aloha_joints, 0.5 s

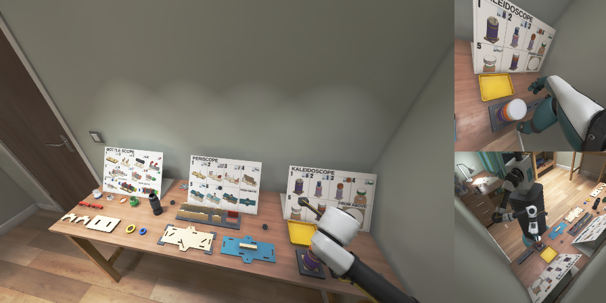R joints -21 54 136 12 -104 94, 307 -423 1015, 0 1 -100, 41 -91 -1, 76, tips 15 2 124, 24 92 125, 6 92 125, -10 41 66, -22 39 59. Torso joints 449. Base. Camera 78 -21 1573, 83 -15 -53, -18 -98 0
[-0.365, 0.939, 2.379, 0.216, -1.814, 1.643, 0.79, 0.015, 0.002, 0.124, 0.024, 0.092, 0.125, 0.006, 0.092, 0.125, -0.010, 0.041, 0.066, -0.022, 0.039, 0.059, 0.449, 0.000, 0.000, 0.000]

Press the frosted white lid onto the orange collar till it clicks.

done
